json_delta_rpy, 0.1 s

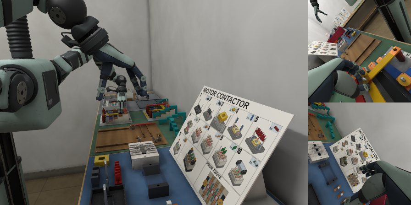R 369 -294 304, -1 0 -100, 95 30 -1, 81, tips 13 -10 103, 18 89 104, 3 90 105, -11 90 102. L 361 443 60, -4 -5 -100, -4 100 -5, 19, tips 12 -24 104, 20 -58 105, 4 -54 105, -9 -37 47. Base. Camera 367 -780 394, 16 96 -23, 98 -17 -4

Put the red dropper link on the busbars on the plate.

{"left": {"grip": 0.28, "middle": {"middle_x": 1.0, "middle_y": -0.2, "middle_z": 0.0}, "ring": {"ring_x": 0.0, "ring_y": 2.0, "ring_z": 1.0}}}
